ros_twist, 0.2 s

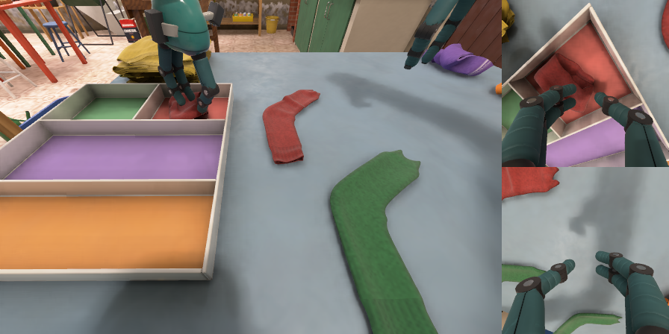R 537 -292 106, 1 0 -100, 67 -74 1, 30, tips 0 -24 145, 12 23 146, -12 23 146. L 500 106 43, 8 10 -99, -61 -78 -13, 27, tips 0 22 146, 12 -21 147, -12 -22 147. Base. Head 0 49. Camera 186 0 212, 66 0 -75, 0 -100 0

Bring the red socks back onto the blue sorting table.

right_twist: {linear: {x: -0.009, y: -0.026, z: 0.005}, angular: {x: 0.00, y: 0.00, z: 0.00}}
right_gripper: {position: 0.030}
right_thumb: {thumb_x: 0.000, thumb_y: 0.000, thumb_z: 0.000}
right_index: {index_x: 0.000, index_y: 0.000, index_z: 0.000}
right_middle: {middle_x: 0.000, middle_y: 0.000, middle_z: 0.000}
left_twist: {linear: {x: 0.002, y: -0.002, z: -0.028}, angular: {x: 0.00, y: 0.00, z: 0.00}}
left_gripper: {position: 0.026}
left_thumb: {thumb_x: 0.000, thumb_y: 0.000, thumb_z: 0.000}
left_index: {index_x: 0.000, index_y: 0.000, index_z: 0.000}
left_middle: {middle_x: 0.000, middle_y: 0.000, middle_z: 0.000}
cmd_vel: {linear: {x: 0.000, y: 0.000}, angular: {z: 0.00}}
head: {pan: 0.00, tilt: 0.00}
